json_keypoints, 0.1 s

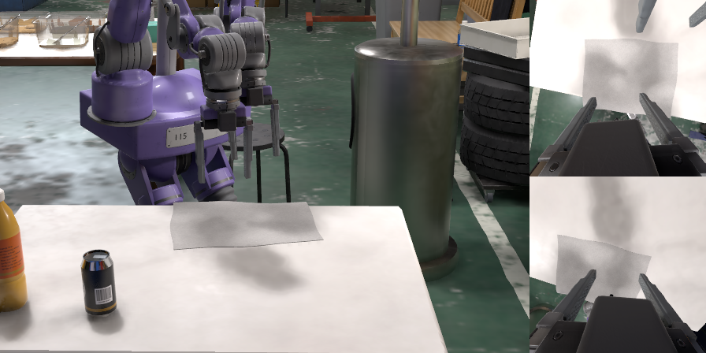R 448 -288 841, 0 0 -100, -46 -89 1, 80. L 381 -146 835, 23 -14 -96, -47 -88 1, 80. Camera 1582 -1236 1387, -69 64 -35, 68 73 -1
{"right": {"points": [448.7, -287.8, 961.3, 471.3, -244.1, 841.0, 425.1, -332.8, 841.6]}, "left": {"points": [353.1, -129.4, 950.8, 357.5, -190.2, 835.9, 404.2, -101.8, 834.5]}}

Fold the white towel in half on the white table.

{"right": {"points": [467.7, -269.7, 930.3, 495.8, -228.1, 810.4, 439.7, -310.9, 810.2]}, "left": {"points": [331.9, -137.2, 920.3, 336.6, -201.1, 807.2, 392.4, -118.1, 806.8]}}
